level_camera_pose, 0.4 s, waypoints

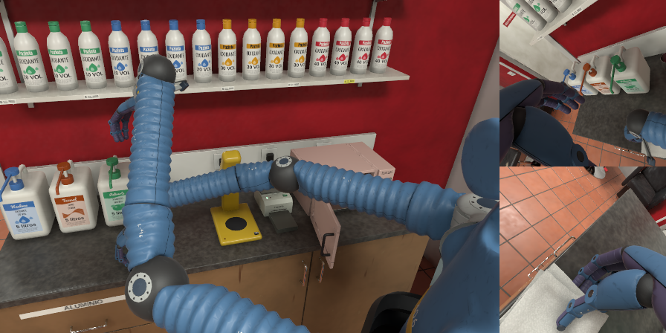R -373 930 940, 21 97 8, -91 23 -33, 41, tips 15 13 144, 23 69 143, 6 69 142, -11 70 138. L -291 445 900, 0 100 0, 87 0 -49, 116, tips 15 27 139, 23 -111 142, 6 -111 142, -10 -112 137. Camera 1821, 1 50 87, 100 -3 0
R407733485521597508409523467041t500500500i500500500m500500500r500500500 L427611475500600500587500451116t500500500i500500500m500500500r500500500

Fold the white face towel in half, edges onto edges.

R406732485521597508409523467041
